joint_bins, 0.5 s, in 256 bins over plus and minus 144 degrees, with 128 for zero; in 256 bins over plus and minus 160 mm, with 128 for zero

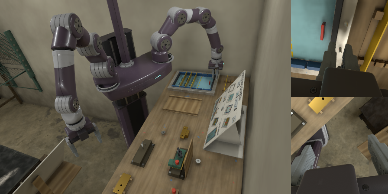R joints 43 23 11 113 0 34 -43, 321 -432 297, 0 0 -100, 0 -100 0, 94. L joints 78 45 45 69 -1 21 44, 143 580 82, -1 0 -100, 86 51 -1, 15. Torso joints 894. Base. Camera 956 -471 904, -71 39 -59, 57 81 -15

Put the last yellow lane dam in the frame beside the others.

128 128 128 128 128 128 128 255 122 138 121 117 128 135 134 41 128 128 128 128
